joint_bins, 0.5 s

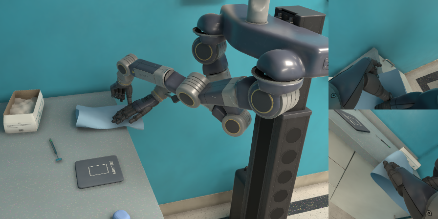R joints 46 -22 3 129 41 -76 -54, 331 -297 848, 23 0 -97, 97 11 22, 29, tips 55 104 75, 26 144 96, 5 153 103, -17 145 97, -40 123 86. L joints -65 77 27 14 -11 -59 -28, 360 -407 900, -1 7 -100, -13 99 7, 73, tips 17 13 122, 15 -106 124, 6 -44 74, -10 -40 66, -22 -39 60. Torso joints 568. Camera 604 929 1584, -26 -85 -46, -96 29 1

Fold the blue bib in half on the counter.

128 128 128 128 128 128 128 73 128 128 128 128 128 128 128 128 127 128 128 128 128 129 127 123 125 132 151 136 127 120 217 125 127 129 128 128 128 128 128 128 128 128 128 128 128 128 128
